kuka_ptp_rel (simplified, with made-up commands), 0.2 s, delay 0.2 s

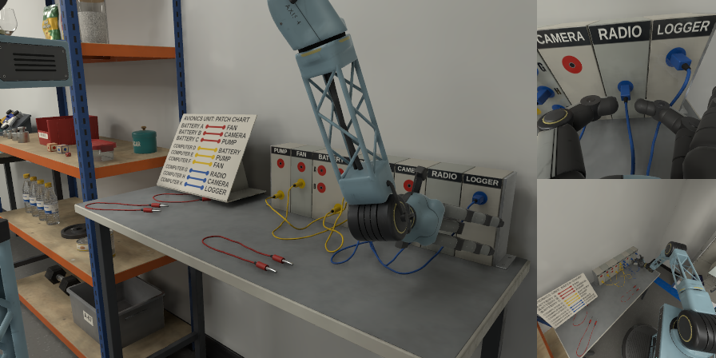R joints 78 84 6 76 -60 -61 111, 502 -779 102, 89 -39 -24, -42 -90 -12, 23, tips 0 -24 158, 30 125 157, 0 22 160, -30 125 157. Torso joints 790. Base. Camera -469 -713 412, 92 31 -24, 32 -95 -1

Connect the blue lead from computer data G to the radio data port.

PTP_REL {A1 -0.01, A2 -0.03, A3 0.00, A4 -0.03, A5 -0.02, A6 0.03, A7 0.06}
GRIP(19.8)
SET_thumb({thumb_x 0.0, thumb_y 1.4, thumb_z 0.3})
SET_middle({middle_x 0.0, middle_y -1.7, middle_z -0.1})
